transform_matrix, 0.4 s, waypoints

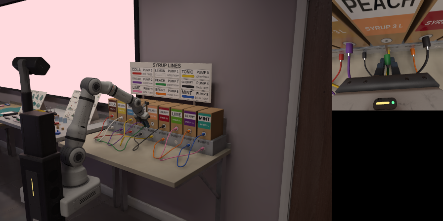R 659 -132 134, 52 -11 -84, -20 -98 0, 17. Base. Camera -1031 -1123 639, 88 43 -20, 44 -90 0
matrix: 0.827 -0.204 0.524 0.659 -0.173 -0.979 -0.107 -0.132 0.535 -0.002 -0.845 0.134; gripper: 0.017
base: 0.000 0.000 0.000

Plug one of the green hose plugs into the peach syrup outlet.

matrix: 0.828 -0.201 0.524 0.670 -0.171 -0.980 -0.106 -0.134 0.534 -0.001 -0.845 0.135; gripper: 0.000
